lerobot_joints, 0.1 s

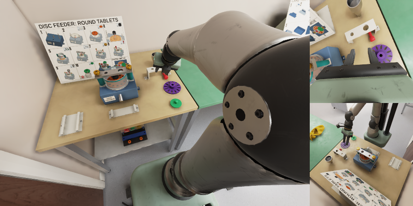R joints 17 -9 6 123 14 35 -1, 479 -50 108, 53 3 -84, -26 -94 -20, 39. Torso joints 331. Base. Camera 4 128 485, 59 -18 -79, -29 -96 0
{"j1.pos": 17.0, "j2.pos": -8.5, "j3.pos": 6.3, "j4.pos": 123.1, "j5.pos": 14.4, "j6.pos": 34.6, "j7.pos": -1.5, "grip.pos": 36, "t1.pos": 330.5, "forward.pos": 0.0, "left.pos": 0.0, "turn_left.pos": 0.0}

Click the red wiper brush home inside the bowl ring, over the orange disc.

{"j1.pos": 12.7, "j2.pos": -8.1, "j3.pos": -2.8, "j4.pos": 128.1, "j5.pos": 24.3, "j6.pos": 26.7, "j7.pos": -32.5, "grip.pos": 36, "t1.pos": 330.5, "forward.pos": 0.0, "left.pos": 0.1, "turn_left.pos": 0.0}
